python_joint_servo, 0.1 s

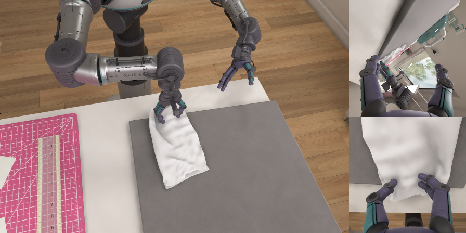R joints 80 63 101 99 -99 -92 165, 358 -290 877, 7 -6 -100, -64 -77 0, 32, tips 0 -22 96, 8 21 96, -8 21 97. L joints 73 1 103 47 132 34 -23, 466 -133 921, 23 -93 -29, 74 -3 67, 83, tips 0 50 95, 8 -49 96, -8 -49 96. Torso joints 273. Camera 583 -679 1510, -28 51 -82, 85 52 3
right.servo_j([1.404, 1.097, 1.765, 1.721, -1.725, -1.607, 2.874])
right.gripper.move(0.032)
right.move_thumb(0.000, -0.022, 0.096)
right.move_index(0.008, 0.021, 0.096)
right.move_middle(-0.008, 0.021, 0.097)
left.servo_j([1.274, 0.016, 1.804, 0.816, 2.297, 0.599, -0.406])
left.gripper.move(0.083)
left.move_thumb(0.000, 0.050, 0.095)
left.move_index(0.008, -0.049, 0.096)
left.move_middle(-0.008, -0.049, 0.096)
torso.move(0.273)

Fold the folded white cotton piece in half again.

right.servo_j([1.399, 1.091, 1.759, 1.715, -1.730, -1.597, 2.875])
right.move_index(0.008, 0.022, 0.096)
left.move_index(0.008, -0.049, 0.097)
left.move_middle(-0.008, -0.049, 0.097)
